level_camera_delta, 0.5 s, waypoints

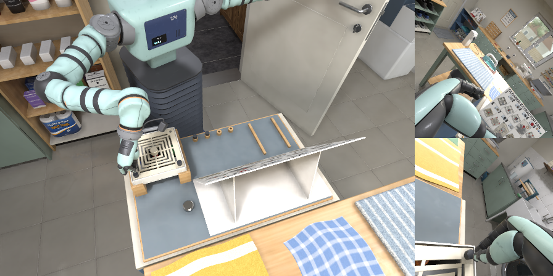R -219 632 355, -3 100 5, -36 3 -93, 0, tips 10 33 105, 15 41 105, 5 37 61. L 377 352 897, -60 10 -80, -76 -40 52, 81, tips 13 10 103, 18 -89 104, 3 -89 105. Base. Camera 1630, 0 80 60, 100 1 0

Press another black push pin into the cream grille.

R553468558498483479501t503500500i499504501m500500501 L500500500 B500500500
